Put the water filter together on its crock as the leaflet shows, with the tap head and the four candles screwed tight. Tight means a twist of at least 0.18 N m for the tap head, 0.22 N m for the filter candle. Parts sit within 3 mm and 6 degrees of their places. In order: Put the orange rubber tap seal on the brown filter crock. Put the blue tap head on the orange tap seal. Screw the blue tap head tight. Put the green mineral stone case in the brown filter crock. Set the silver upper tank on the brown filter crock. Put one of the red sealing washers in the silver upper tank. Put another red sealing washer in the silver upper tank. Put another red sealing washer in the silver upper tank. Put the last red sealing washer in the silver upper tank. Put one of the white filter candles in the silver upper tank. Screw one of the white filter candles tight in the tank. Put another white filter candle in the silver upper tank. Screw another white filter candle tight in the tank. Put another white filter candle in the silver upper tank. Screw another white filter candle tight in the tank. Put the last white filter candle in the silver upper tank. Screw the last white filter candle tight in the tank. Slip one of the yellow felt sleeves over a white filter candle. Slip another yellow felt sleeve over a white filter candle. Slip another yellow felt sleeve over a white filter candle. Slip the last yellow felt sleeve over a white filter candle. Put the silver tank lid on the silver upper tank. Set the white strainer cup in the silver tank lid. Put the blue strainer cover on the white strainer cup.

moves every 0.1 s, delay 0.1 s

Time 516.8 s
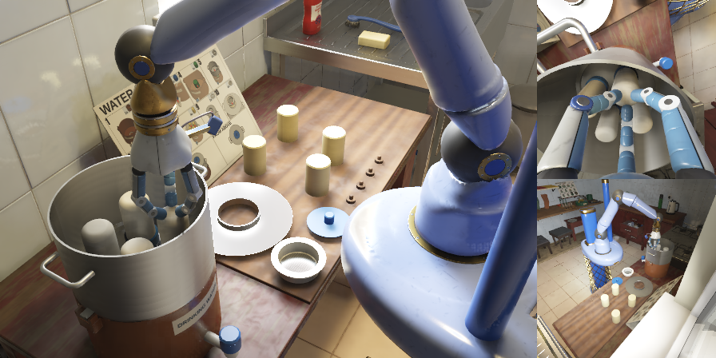C538 R462631402500600500501500400017t500484647i514508646m486509646e536535406

R501505500500553499500m501498501
R501505501500554499500
R502505501500554499500i499501500m500497500
R502506500500554499500
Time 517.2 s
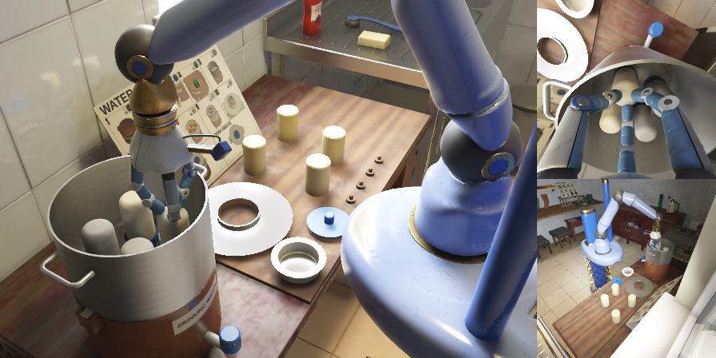C538 R462631402499600500428500430017t500484647i514508647m486510647e536535402

R502506500500552499500m500496500e497503487
R502505500500553499500
R501505500500553498500m500495500
R501505500500553498500
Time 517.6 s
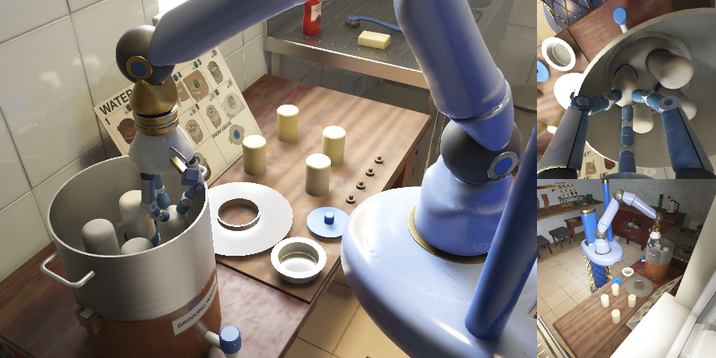C538 R462631401499600500400499502017t500484647i514509647m486510647e537536398

R501505499500554499500i499499500
R502505499500553500500m500495500
R502505499500553500500
R501505499499553499500
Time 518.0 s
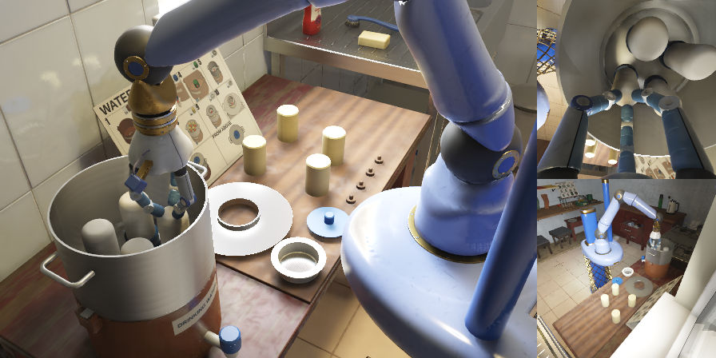C538 R461631401500600500431500573017t500484647i514509647m486509647e536536394

R501505499499552499500m500495500e497505486
R501505499500552499500e498505484
R500505498500553500500t500501499i498499500m500495500e498505485
R500505498500554500500
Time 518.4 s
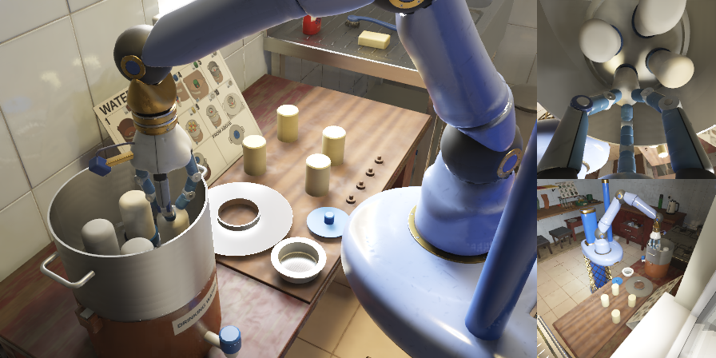C538 R461631402500600500503500600017t500483647i514508647m487508647e536538389

R500504498500553500500m500495500
R500505498500553500500
R499505498500551500500i498500499
R499505498500542500500
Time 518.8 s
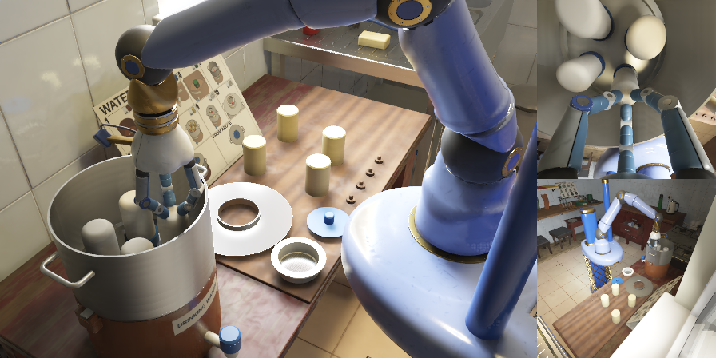C538 R461631402500600500574500567015t500484646i514507647m486507647e535540383

R499505498500529500500
R499504499500516500500t500500501
R498504499500506500500m499497500
hold
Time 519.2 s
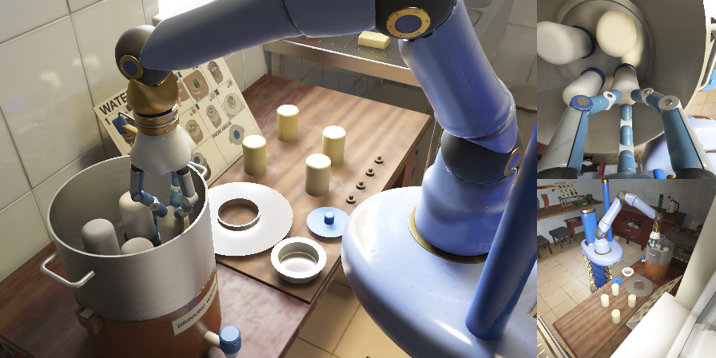C538 R462631402500600500593500536015t500485646i514508647m486507647e535541380

hold
R499503499t500498500m499496499
R499501499
R499498499t500498501
